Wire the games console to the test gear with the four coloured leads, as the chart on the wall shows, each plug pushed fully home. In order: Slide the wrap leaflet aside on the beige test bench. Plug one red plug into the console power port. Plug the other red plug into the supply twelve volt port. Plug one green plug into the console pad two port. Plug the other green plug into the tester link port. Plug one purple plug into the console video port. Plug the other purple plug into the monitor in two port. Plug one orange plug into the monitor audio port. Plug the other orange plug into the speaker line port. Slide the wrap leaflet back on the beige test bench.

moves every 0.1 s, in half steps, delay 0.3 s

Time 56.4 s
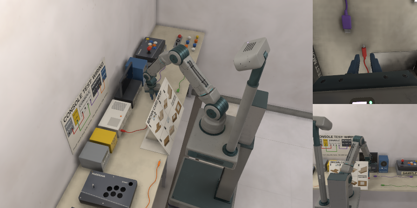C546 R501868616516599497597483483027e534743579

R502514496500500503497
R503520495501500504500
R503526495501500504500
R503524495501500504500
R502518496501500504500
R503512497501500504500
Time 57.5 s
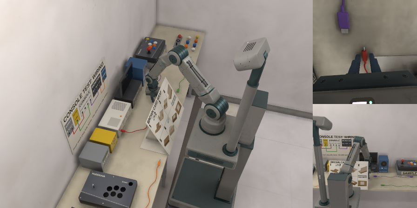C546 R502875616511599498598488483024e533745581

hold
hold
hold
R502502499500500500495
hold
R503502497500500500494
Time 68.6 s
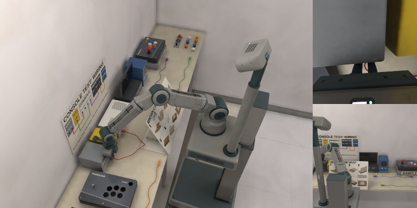C546 R436865488502600499528500596012e504766522

R485504504
hold
hold
R485506504
hold
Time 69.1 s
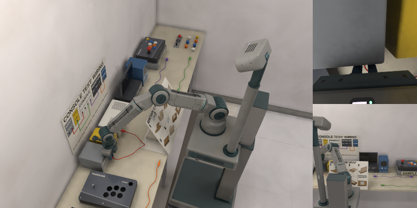C546 R435865488502600499528500596012e504766522

hold
R487504503
R490504503
R493504504
R494504502
R497504503
R498502501
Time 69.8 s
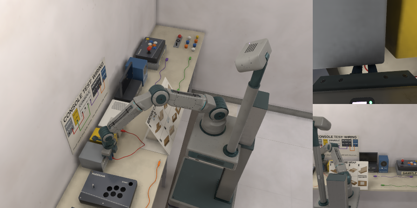C546 R435865488502600499528500596012e504766522

hold
hold
R500502503
hold
hold
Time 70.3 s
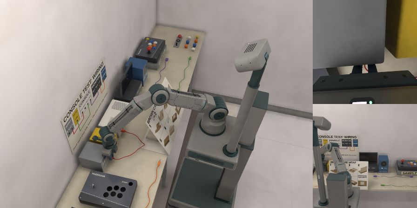C546 R435865488501600499528500596012e505765522

R501502502
hold
R503502500
hold
hold
R501502502500500500515
R498502501500500500520
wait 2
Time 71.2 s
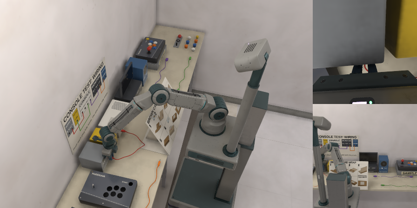C546 R435865488500600499528501596012e505765522

hold
hold
R500494500
R500484500
R500464500
R500448503
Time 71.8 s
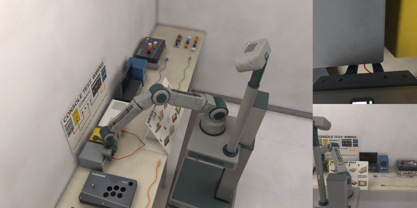C546 R436865488500600499528501596032e505765522

R507434512
R520430525e529444528
R537434547
R546446571
R544462583499494498500
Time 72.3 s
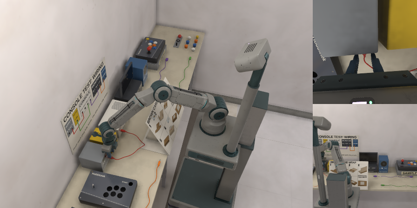C546 R437853489500600499528501596032e510755525

R535474586499488498500
R530482589502486499500
R530484592502486499500
R533484595502484499500
R531486597499484498500
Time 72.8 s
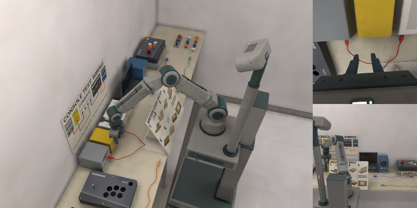C546 R447841508500600499523501597032e520740538

R532490598499486498500
R534492600500486500500
R534494600502486499500e538480552
R534498600502486499503
R534502600502484499500
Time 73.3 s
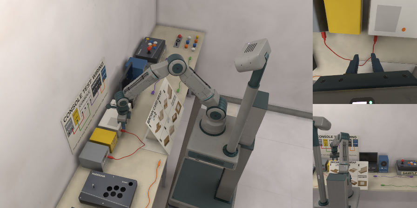C546 R455837529500600499511501599032e528734548

R534502597500482500500
R534502594500478500500
R534504594500476500500
R534504594502474499500
R534500594502476499500
